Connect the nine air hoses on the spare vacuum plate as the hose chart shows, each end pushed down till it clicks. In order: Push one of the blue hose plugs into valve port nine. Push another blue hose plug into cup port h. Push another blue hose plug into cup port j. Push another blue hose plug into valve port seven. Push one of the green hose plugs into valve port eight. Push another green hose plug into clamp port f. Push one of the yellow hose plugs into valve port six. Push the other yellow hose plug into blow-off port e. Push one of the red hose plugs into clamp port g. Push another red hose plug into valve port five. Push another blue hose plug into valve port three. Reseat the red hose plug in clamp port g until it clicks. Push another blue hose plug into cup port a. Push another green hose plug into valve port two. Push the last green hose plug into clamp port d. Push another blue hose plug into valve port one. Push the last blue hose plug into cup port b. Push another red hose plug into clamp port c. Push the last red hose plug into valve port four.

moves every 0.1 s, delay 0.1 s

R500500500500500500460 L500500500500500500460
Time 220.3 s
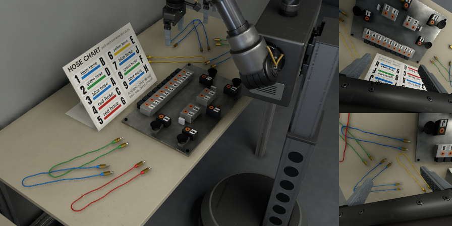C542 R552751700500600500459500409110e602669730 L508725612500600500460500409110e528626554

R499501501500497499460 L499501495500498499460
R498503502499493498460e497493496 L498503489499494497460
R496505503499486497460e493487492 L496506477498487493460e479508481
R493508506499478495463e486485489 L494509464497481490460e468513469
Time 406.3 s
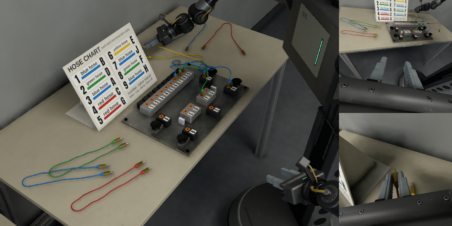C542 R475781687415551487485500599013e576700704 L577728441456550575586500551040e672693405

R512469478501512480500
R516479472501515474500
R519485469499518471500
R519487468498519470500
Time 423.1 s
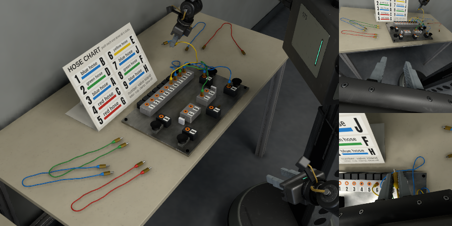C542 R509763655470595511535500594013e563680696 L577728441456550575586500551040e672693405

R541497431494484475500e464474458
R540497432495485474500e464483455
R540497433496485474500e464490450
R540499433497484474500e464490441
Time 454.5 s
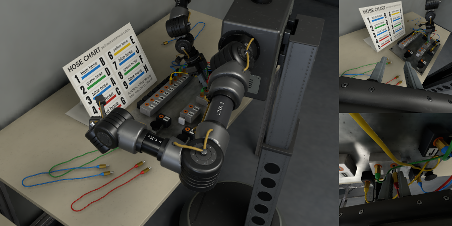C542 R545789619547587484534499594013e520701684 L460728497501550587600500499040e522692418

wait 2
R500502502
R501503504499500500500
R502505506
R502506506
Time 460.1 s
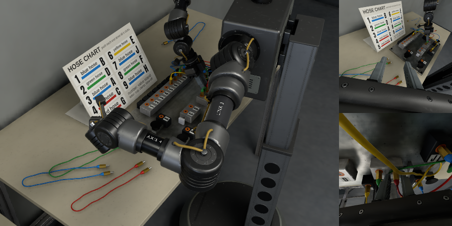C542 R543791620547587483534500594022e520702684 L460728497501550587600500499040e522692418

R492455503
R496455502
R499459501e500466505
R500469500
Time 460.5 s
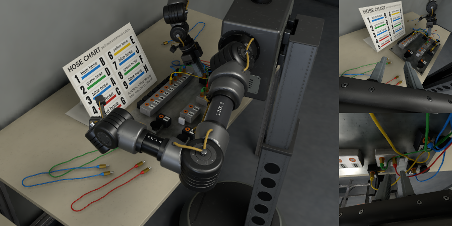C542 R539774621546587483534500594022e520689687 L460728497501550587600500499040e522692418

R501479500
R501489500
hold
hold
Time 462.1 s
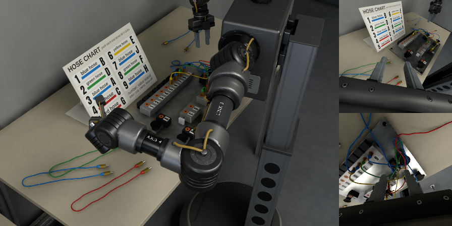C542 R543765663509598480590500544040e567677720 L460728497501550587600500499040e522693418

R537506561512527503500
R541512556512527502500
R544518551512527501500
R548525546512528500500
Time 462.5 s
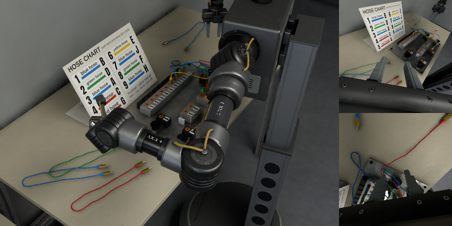C542 R558768686500600494600500508040e600680724 L460728497501550587600500499040e522693418

R551529542513529498500
R553531536513530497500
R551532531513531496500
R549532525512531494500
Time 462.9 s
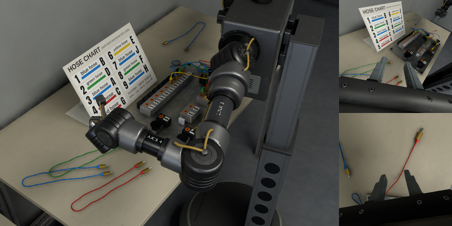C542 R577780701503600510595500468040e622685721 L460728497501550587600500499040e522693418

R546532520511531493500
R541530515510530493500
R536527511509527493500
R526520507507520494500
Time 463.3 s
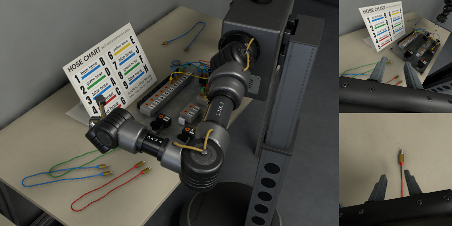C542 R595792709518596519573500432040e624687720 L460728497501550587600500499040e522693418

R517514504504514495500
R508507501
hold
R500500500500500500500
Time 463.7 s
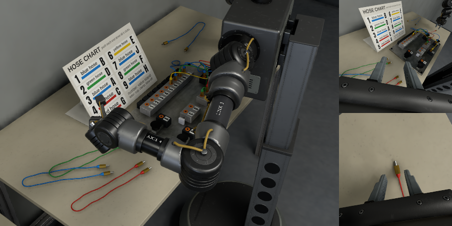C542 R601797711527594521561500421040e619689721 L460728497501550587600500499040e522693418

hold
R500500500
R501501500500500500488
R502504500
R503509501
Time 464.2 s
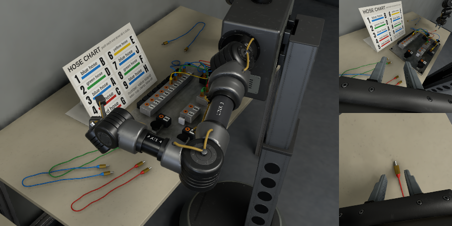C542 R601797711527594521561500421040e619689721 L460728497501550587600500499040e522693418

R504514502
R504518503500499500500
R505519503e496508499
R504517502e498508500
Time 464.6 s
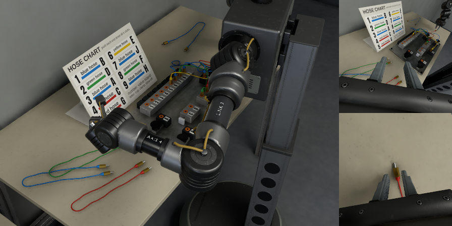C542 R603802711527594521561500421028e617691722 L460728497501550587600500499040e522693418

R503513501e497506500
R501507501e498503500
Re500502499
hold
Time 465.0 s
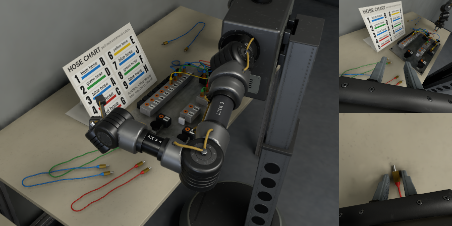C542 R604808712527594521562500421028e616693722 L460728497501550587600500499040e522692418

R500500499
R500500500500500500472
hold
R500500500
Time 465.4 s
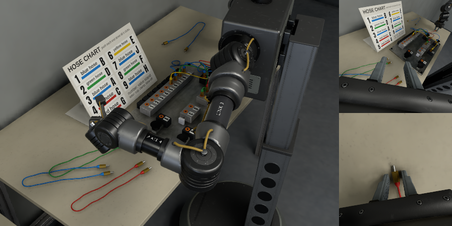C542 R604808712527594521562500421028e616693722 L460728497501550587600500499040e522693418

hold
hold
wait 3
R501495499500501500500
R503490498500503500500
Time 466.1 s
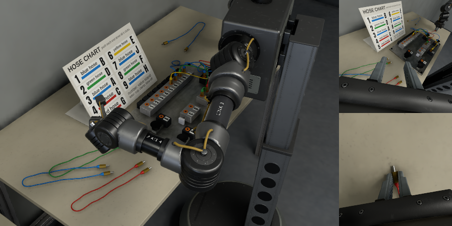C542 R604808712527594521562500421013e616693722 L460728497501550587600500499040e522693418

R507486494500509500500
R511487489500516500500
R517492484500524500500
R520498481500528500500
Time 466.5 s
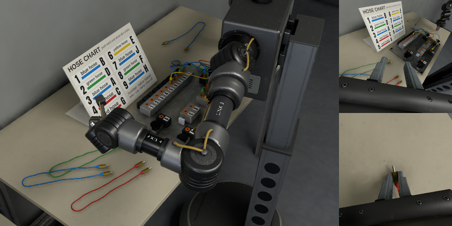C542 R606803710529594518552500415013e619691721 L460728497501550587600500499040e522693418

R519505482500526500500
R515510484500521500500
R510513490500514500500
R505513495500507500510
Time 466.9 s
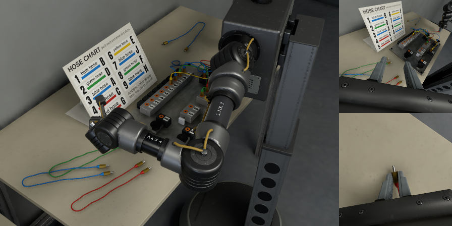C542 R613804703533594507520501402013e621691721 L460728497501550587600500499040e522693418

R501508499500503500505
R500503499
hold
hold
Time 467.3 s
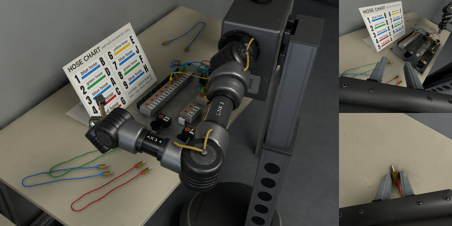C542 R615808701534594505513501401018e620692721 L460728497501550587600500499040e522693418

R500499500500499496500
R500499500501500491500
R500499500502500484500
R500498501503500478500
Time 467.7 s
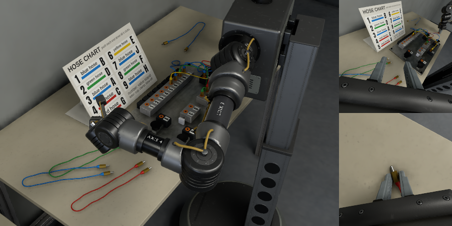C542 R615808701538592506514500401018e616694721 L461728497501550587600500499040e522693418

R500497501503500474500e430533499
R500497500504500472500
R500497500504500472500e425535486
R501498500504500473500e429532480
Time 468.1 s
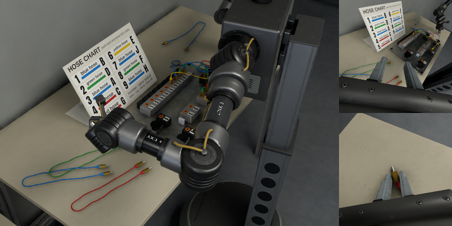C542 R615807701566575509513500401018e592706721 L460728497501550587600500499040e522693418

R500498501503500479500e443524480
R499498500502499486500
R500499500501499493500
R501500500501500497500
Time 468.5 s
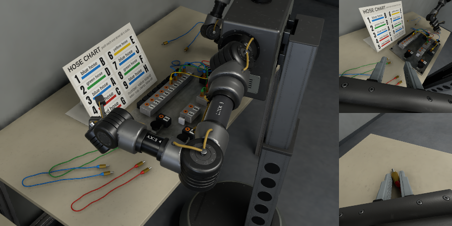C542 R615806701584552512514500401018e570716715 L460728497501550587600500499040e522692418

hold
R500500500500500500500
hold
R500501500
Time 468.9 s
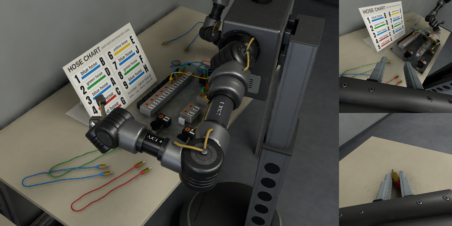C542 R615806701586550512514500401018e569717714 L460728497501550587600500499040e522692418

R501503501
R501503502500500500482
hold
hold
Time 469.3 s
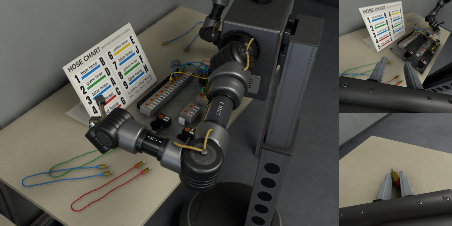C542 R615807702586550512514500401019e569718713 L460728497501550587600500499040e522692418

hold
hold
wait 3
R499493501
R496484501499499502500
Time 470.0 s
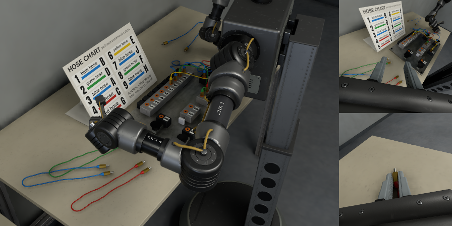C542 R615807702586550512514500401013e569718713 L460728497501550587600500499040e522692418

R485472500499497506500e503470512
R473465499498494511500e498458513
R458462498497492515500e494450512
R448463497496490518500e493448509
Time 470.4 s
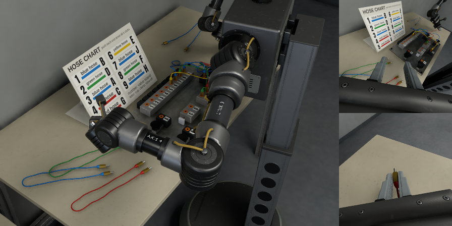C542 R608796702579559516520500402013e570707717 L460728497501550587600500499040e522692418

R440465495495490519500e492451505
R438468492494490518500e489456501
R436470488494490517500e483455497
R436471484494490517500e482459494
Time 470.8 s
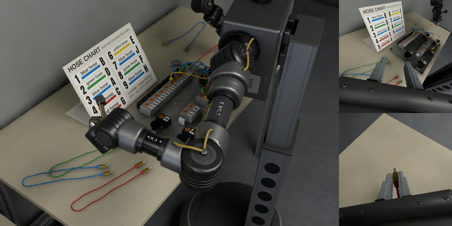C542 R584782699559578520533500406013e567688720 L460728497501550587600500499040e522692418

R435472479493491516500e483462493
R437473475493491515500
R439474471493491515500
R440475468492492515500
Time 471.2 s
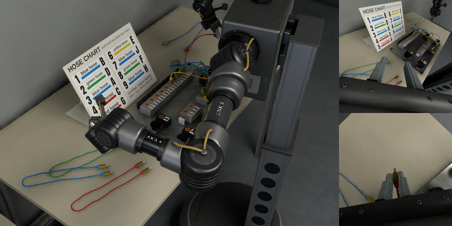C542 R559771691538591519545500411013e560673717 L460728497501550587600500499040e522692418

R443480464491492514500
R444484459491491514500
R445490453490491515500e476490485
R447494449489490516500e477495486
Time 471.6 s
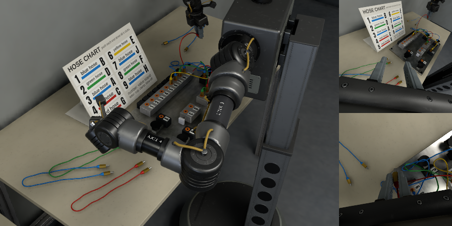C542 R537763676518598512555500416013e552665713 L460728497501550587600500499040e522692418

R449497444487489517500e480506489
R453498442486489517500
R457499439484488518500
R460500438482487519500
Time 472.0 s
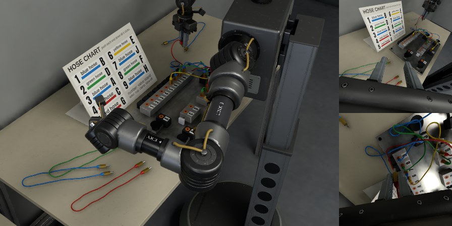C542 R517762654495600496567500425013e543666707 L460728497501550587600500499040e522692418

R465502439480487519500
R470507444480487517500e502538505
R478519456483489514500e505544505
R485533469487492511500e507550504
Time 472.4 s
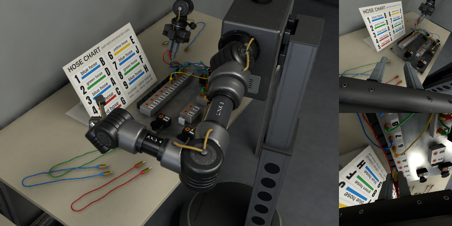C542 R504764630476592469579500439013e540677707 L460728497501550587600500499040e522692418

R492547484492496506500
R497553495
R500546501
R502533502
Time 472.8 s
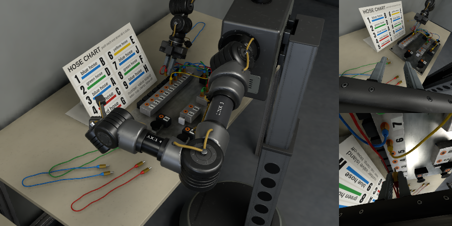C542 R501781624472587459583500444013e542696707 L460728497501550587600500499040e522692418

R502517502
R501507501
hold
hold
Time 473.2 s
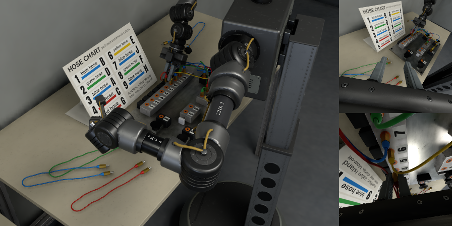C542 R501787624472587459582500443013e543703706 L460728497501550587600500499040e522692418

hold
R501501501
R501503501
R501505501
R500506500
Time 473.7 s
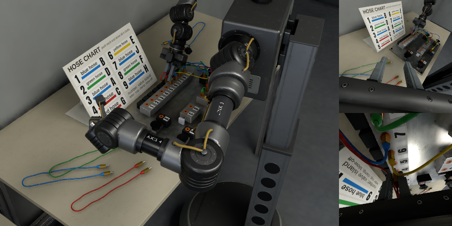C542 R501788624472587459582500443013e544703706 L460728497501550587600500499040e522692418

R500506500
R500506500
R500506500
R500506500
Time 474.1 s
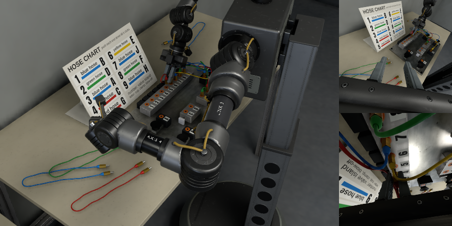C542 R501790625472587459582500443013e544705706 L460728497501550587600500499040e522692418

R500506500
R500506500
R500506500
R500507500
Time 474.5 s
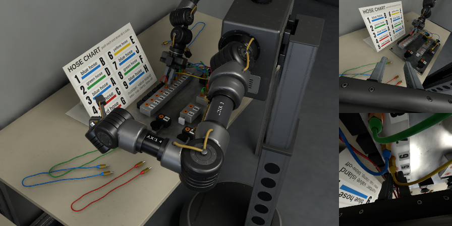C542 R501792624472587459582500443013e544706706 L460728497501550587600500499040e522692418

R501508501
R501508501e500503499
R500508501500500500500e499502499
R500509501
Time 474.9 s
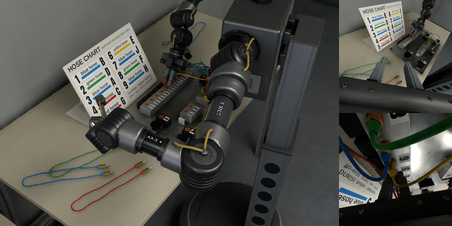C542 R501794624471586458582500443013e545708705 L460728497501550587600500499040e522692418

R500511501
R500513501
R500513501
R499501501500500500500
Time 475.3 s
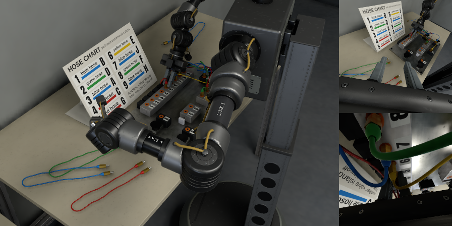C542 R501796624471586458582500443014e545709705 L461728497501550587600500499040e522692418

R500501501
R500501501501500499500
hold
hold
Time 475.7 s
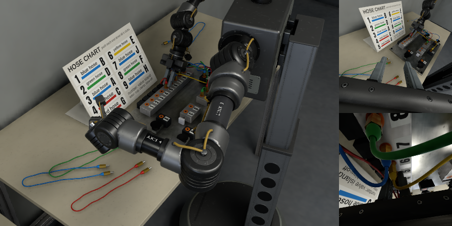C542 R501795624471586458582500443013e545709706 L460728497501550587600500499040e522693418

hold
hold
R500500501
R500499501
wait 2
R500499501500500500510
R500499501500500500509
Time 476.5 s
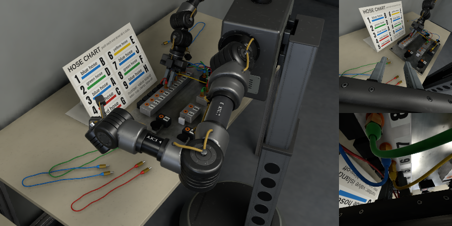C542 R501795624471586458582500443013e544709705 L460728497501550587600500499040e522693418

hold
hold
R502497502
R503492504
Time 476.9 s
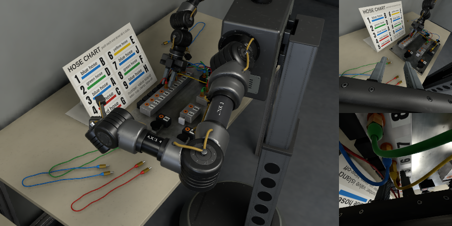C542 R501795624471586458582500443022e545708705 L460728497501550587600500499040e522692418

R505483507
R507473510
R508464510
R506457509e505465510
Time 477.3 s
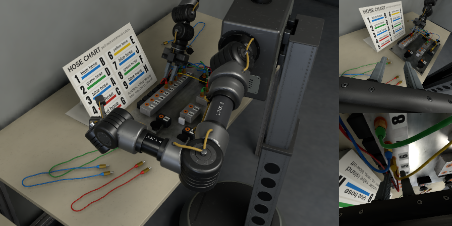C542 R503789627471586458582500443022e547704708 L460728497501550587600500499040e522692418

R504454506
R502456502
R500463500
R500474500
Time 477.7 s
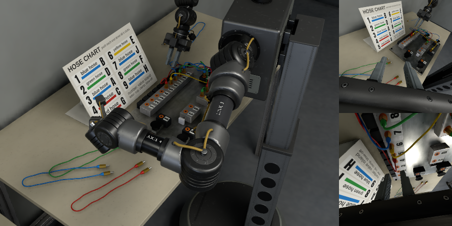C542 R505770629471586458582500443022e549691712 L460728497501550587600500499040e522692418

R500485500
hold
R500498500
hold
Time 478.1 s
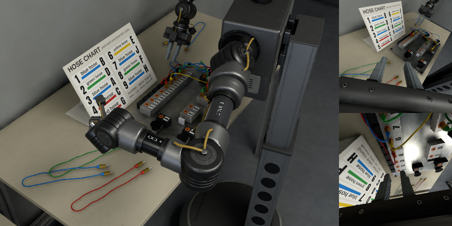C542 R505765630471586458582500443022e549685712 L460728497501550587600500499040e522692418

hold
R502500504502496499518
R504500510504491498500
R507501518507484496500
R510502526510477495500
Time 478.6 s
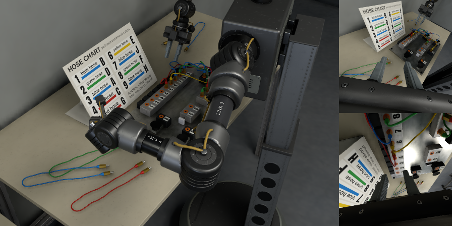C542 R506765632476588459587500450040e549684712 L460728497501550587600500499040e522692418

R511501531512472495500
R512501535514470496500e493477495
R512501537515469497500
R511500537516468499500
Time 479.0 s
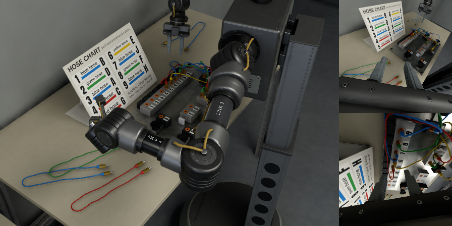C542 R510765644495595469599501485040e548677712 L460728497501550587600500499040e522692418

R510500537516468501500
R509500537516469502500
R509501537515469504500
R508500537515468505500e503489500
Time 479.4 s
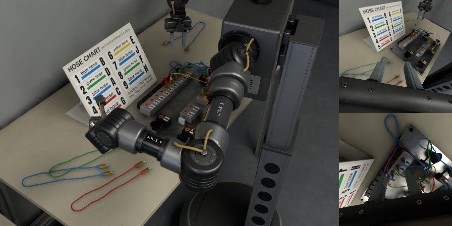C542 R514765659502599490596501528040e546671710 L460728497501550587600500499040e522693418

R508500537514468507500e510491504
R506500536513469508500
R506500536512469510500
R506500536511468511500
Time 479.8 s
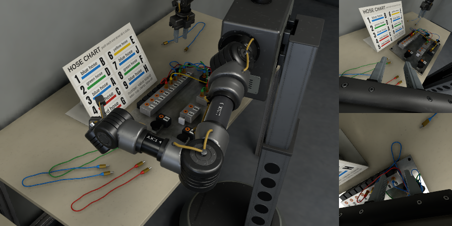C542 R516765673493599507575500566040e550667712 L460728497501550587600500499040e522693418

R505500535509468512500
R505500533508469513500
R505502532506469514500
R505505531505469514500
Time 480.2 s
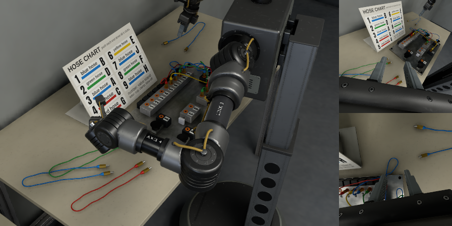C542 R518765687472595511540501592040e569672720 L460728497501550587600500499040e522693418

R505510530503469515500
R505515529502469515500
R505519529500470515500
R504522529499469516500
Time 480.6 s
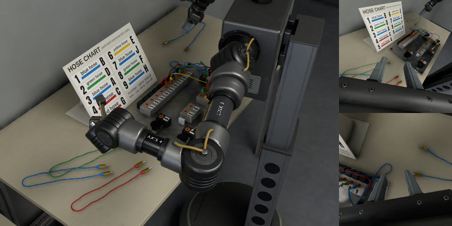C542 R520769697455589501505501600040e601682724 L460728497501550587600500499040e522693418

R505524529497468517500
R506525529495468516500
R508525529493468515500
R508525528492468514500
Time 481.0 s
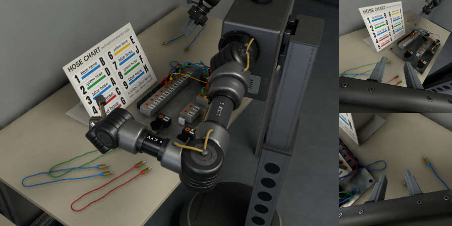C542 R523780709442576472458501591040e614687723 L460728497501550587600500499040e522693418

R509524527491469513500
R509523525491470512500
R510521522491473510500
R509518519491477507500
